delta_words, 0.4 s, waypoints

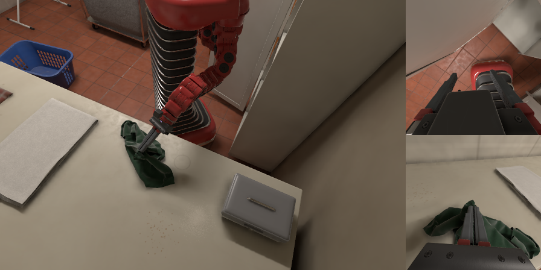R -143 738 385, -58 55 -61, -72 1 69, 2. L 335 1053 1437, 0 100 0, 38 0 -92, 80. Camera 1750, 10 84 53, 99 -12 0

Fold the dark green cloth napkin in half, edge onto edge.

R left 75 down 12 near 30 tipnear 3 cw 5 tipleft 3 open 1 L right 0
